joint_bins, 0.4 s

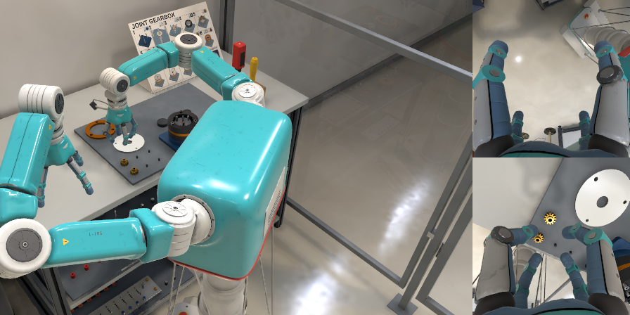R joints 88 54 -75 105 -83 87 21, 445 -174 981, 0 -1 -100, -66 -75 1, 45, tips 0 -31 123, 28 0 123, 0 27 123, -28 0 123. L joints 97 76 -46 115 -54 115 -16, 322 270 1205, 0 0 -100, 0 -100 0, 126, tips 0 73 123, 73 0 123, 0 -73 123, -73 0 123. Torso joints 431. Base. Camera -265 888 1947, 21 -74 -64, -94 -33 6

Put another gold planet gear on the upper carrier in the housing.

115 120 111 126 110 108 131 63 128 131 127 122 128 126 128 122 126 134 128 126 128 128 128 128 128 128 128 255 128 128 128 128 128 128 128 128 128 128 128 128 128 128 128 128
